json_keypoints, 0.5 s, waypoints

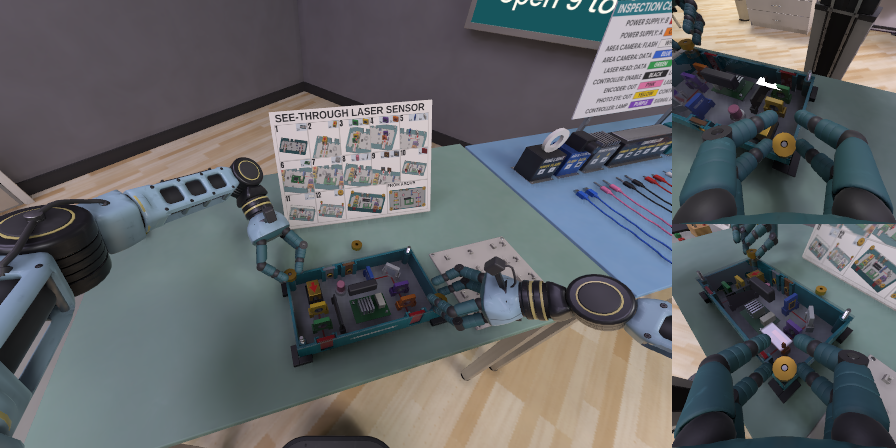R 380 -200 82, 36 73 -58, 90 -44 0, 22, tips 19 -21 130, 19 18 129, -19 21 131, -19 -20 131. L 432 94 82, -67 -47 -57, -57 82 0, 16, tips 19 18 129, 19 -14 128, -19 -20 130, -19 20 130. Base. Head 0 47. Camera 133 -1 549, 68 0 -73, 0 -100 0
{"right": {"points": [337.3, -287.9, 151.1, 361.2, -190.4, 82.0, 399.2, -209.1, 81.9], "thumb": [18.6, -20.9, 130.0], "index": [18.6, 17.7, 129.1], "middle": [-18.6, 20.8, 130.8], "ring": [-18.6, -19.9, 130.5]}, "left": {"points": [512.5, 149.5, 150.7, 421.3, 108.5, 82.0, 441.8, 78.8, 82.0], "thumb": [18.7, 18.2, 129.1], "index": [18.6, -14.1, 128.0], "middle": [-18.6, -19.6, 130.2], "ring": [-18.6, 20.0, 130.0]}, "base": [0.0, 0.0, 0.000], "head": [0.001, 0.820]}

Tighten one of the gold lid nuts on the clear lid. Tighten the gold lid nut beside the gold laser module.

{"right": {"points": [337.8, -287.4, 169.3, 354.0, -186.8, 99.4, 406.8, -212.7, 99.2], "thumb": [18.6, -27.3, 130.9], "index": [18.6, 27.5, 130.5], "middle": [-18.6, 26.4, 130.8], "ring": [-18.6, -26.5, 130.5]}, "left": {"points": [511.6, 148.8, 169.5, 414.9, 117.4, 99.5, 447.7, 69.5, 99.7], "thumb": [18.7, 27.2, 131.6], "index": [18.6, -26.8, 130.5], "middle": [-18.6, -27.6, 131.2], "ring": [-18.6, 27.6, 131.2]}, "base": [0.0, -0.1, 0.000], "head": [0.002, 0.820]}
